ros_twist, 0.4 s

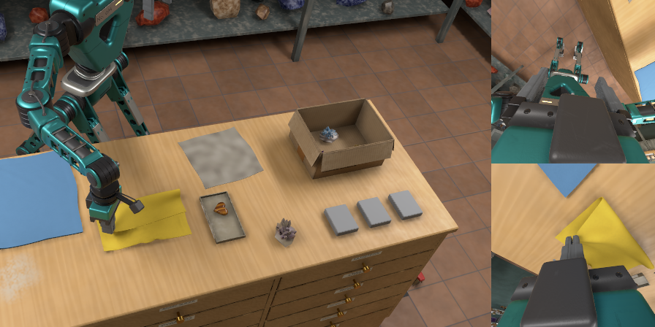R 485 -602 52, 5 -3 -100, -23 97 -4, 2. L 282 -21 317, 0 0 -100, 0 -100 0, 94. Camera 1009 -1305 1319, -18 64 -74, 90 42 14

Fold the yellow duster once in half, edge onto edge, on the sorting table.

right_twist: {linear: {x: 0.016, y: -0.036, z: -0.040}, angular: {x: -0.09, y: -0.15, z: -0.31}}
right_gripper: {position: 0.005}
left_twist: {linear: {x: 0.000, y: 0.000, z: 0.000}, angular: {x: 0.00, y: 0.00, z: 0.00}}
left_gripper: {position: 0.094}
